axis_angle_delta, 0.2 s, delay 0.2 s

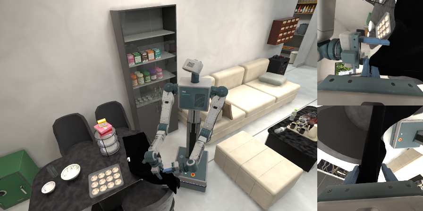R 757 -158 1054, -7 30 -95, -100 -6 6, 64. L 769 -128 1103, 24 -92 -31, -7 30 -95, 3. Camera 1448 114 2162, -79 -28 -55, -28 96 -8

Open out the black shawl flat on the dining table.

right position: -0.5 0.0 0.1; rotation: -0.07 0.32 -0.95 17.6; gripper: 6.0
left position: 0.0 0.0 0.0; rotation: 0.39 -0.87 -0.31 0.2; gripper: 0.0
